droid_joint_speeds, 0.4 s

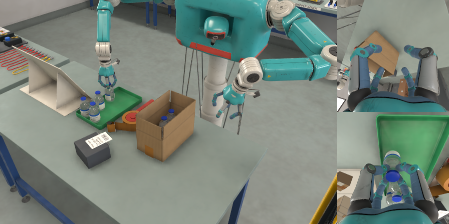R joints 53 78 -94 98 80 -47 -7, 361 -461 106, -1 0 -100, 73 68 -1, 20, tips 0 -18 122, 17 0 122, 0 15 123, -16 0 122. L joints 54 64 -57 109 92 -72 -40, 423 230 281, -1 -35 -94, 2 94 -35, 66, tips 0 40 123, 39 0 123, 0 -39 123, -39 0 123. Torso joints 644. Base. Camera 1299 558 969, -66 -44 -61, -56 83 1

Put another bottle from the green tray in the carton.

[0.39, 0.44, 0.08, 0.45, 0.27, -0.39, -0.06, 0.96, 0.000, 0.010, -0.009, -0.010, 0.000, -0.018, 0.000, -0.012, -0.016, 0.011, 0.000, -0.016, 0.00, 0.00, 0.00, 0.00, 0.00, 0.00, 0.00, 0.48, 0.000, 0.000, 0.000, 0.000, 0.000, 0.000, 0.000, 0.000, 0.000, 0.000, 0.000, 0.000, -0.001, 0.000, 0.000, 0.000]
